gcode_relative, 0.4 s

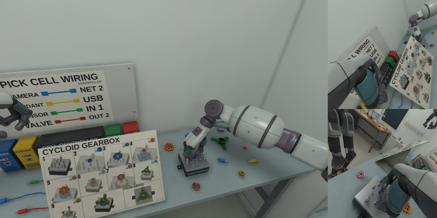R 545 -389 927, 0 0 -100, -6 100 0, 3, tips 24 40 134, 27 71 136, 9 56 78. L 643 217 1228, 0 0 -100, -65 76 0, 8, tips 24 -38 133, 26 -79 136, 9 -54 93. Base. Camera 129 -38 1553, 75 -35 -56, -42 -91 0

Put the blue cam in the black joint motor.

T1 G91 G1 X0.1 Y-0.8 Z-2.7 A0.0 B0.0 C0.0 S0.0
